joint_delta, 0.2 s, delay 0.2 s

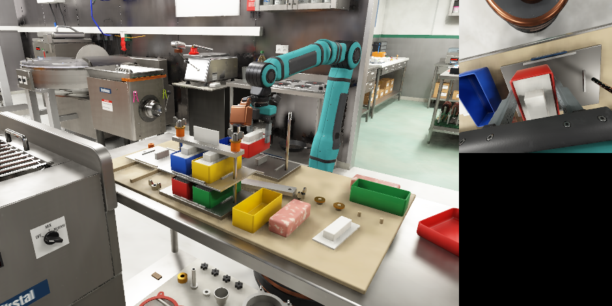R joints 26 -16 115 0 81 -10, 444 -192 104, 0 0 -100, 29 96 0, 63. Base. Camera 1561 106 465, -88 -32 -34, -35 94 1

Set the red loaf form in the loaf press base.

R505494516503467502490
